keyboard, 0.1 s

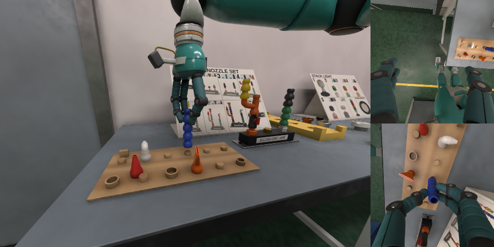R 7 61 287, 0 100 0, -53 0 85, 14, tips 0 -16 145, 12 15 146, -12 15 146. L -335 -173 192, 0 100 0, 96 0 27, 126, tips 0 75 145, 12 -74 147, -12 -74 147. Base. Head -16 15. Camera 165, 0 26 97, 100 0 0

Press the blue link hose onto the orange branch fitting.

R> d4 r21 w2 x14
